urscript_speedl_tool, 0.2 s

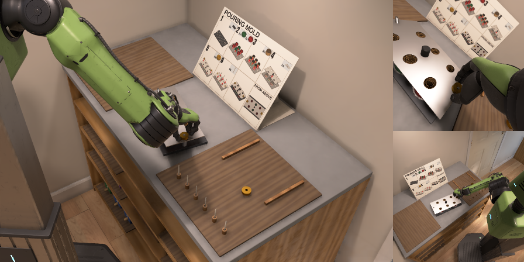R -28 1057 1081, 0 100 -2, 74 1 67, 37, tips 15 20 124, 23 72 126, 6 72 125, -10 40 65. Base. Camera 1120, 1 69 72, 100 -1 0

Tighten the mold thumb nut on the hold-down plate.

speedl(in_tool([0.003, -0.004, 0.002, -0.26, 0.00, -1.68]), a=5)
rq_move(199)
set_thumb([0.001, 0.038, 0.000])
set_index([0.001, -0.021, 0.000])
set_middle([0.000, -0.013, 0.000])
set_ring([0.000, 0.000, 0.005])
set_base([0.000, 0.000, 0.00])
